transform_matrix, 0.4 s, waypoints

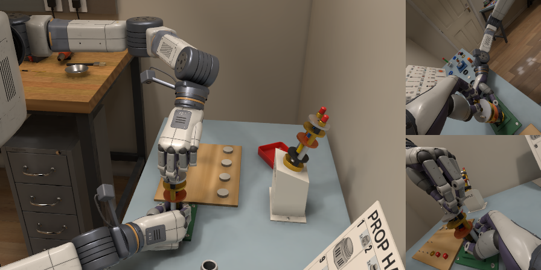R 539 -107 864, 5 93 -36, 99 -1 12, 8, tips 22 30 124, 17 62 125, 6 43 72, -10 40 64, -21 39 58. L 540 -117 963, 0 -2 -100, 19 98 -2, 4, tips 18 -37 124, 25 -58 126, 6 -53 124, -10 -40 61, -21 -40 55. Base. Camera 677 -840 1475, -9 86 -50, 99 11 1
right matrix: -0.109 0.993 0.054 0.539 0.360 -0.011 0.933 -0.107 0.927 0.121 -0.356 0.864; gripper: 0.008; thumb: 0.022 0.030 0.124; index: 0.017 0.062 0.125; middle: 0.006 0.043 0.072; ring: -0.010 0.040 0.064; little: -0.021 0.039 0.058
left matrix: -0.982 0.187 -0.005 0.540 0.187 0.982 -0.018 -0.117 0.001 -0.018 -1.000 0.963; gripper: 0.004; thumb: 0.018 -0.037 0.124; index: 0.025 -0.058 0.126; middle: 0.006 -0.053 0.124; ring: -0.010 -0.040 0.061; little: -0.021 -0.040 0.055
base: 0.000 0.000 0.000

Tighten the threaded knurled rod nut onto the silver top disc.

right matrix: -0.094 0.995 0.043 0.539 0.375 -0.005 0.927 -0.106 0.922 0.103 -0.373 0.851; thumb: 0.015 0.030 0.124; index: 0.015 0.063 0.125
left matrix: -0.660 0.751 -0.016 0.542 0.751 0.660 -0.011 -0.118 0.002 -0.019 -1.000 0.961; gripper: 0.000; thumb: 0.014 -0.050 0.120; index: 0.022 -0.046 0.121; ring: -0.010 -0.040 0.058; little: -0.021 -0.041 0.052
